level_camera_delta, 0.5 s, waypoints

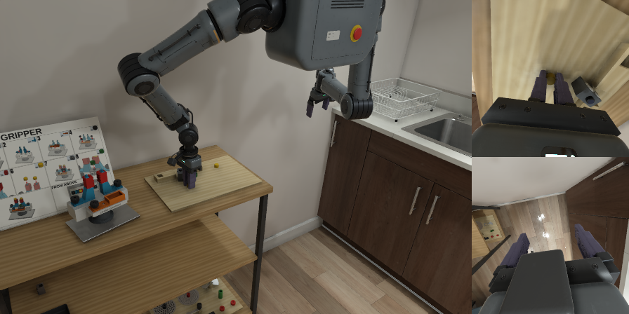R 423 611 1676, 3 95 31, 82 -21 54, 94. L -147 752 1189, 0 100 0, -68 0 73, 19. Base. Camera 775, 2 47 88, 100 -4 0

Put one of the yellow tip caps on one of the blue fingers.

R500500500 L495435495500500500481 B500500500
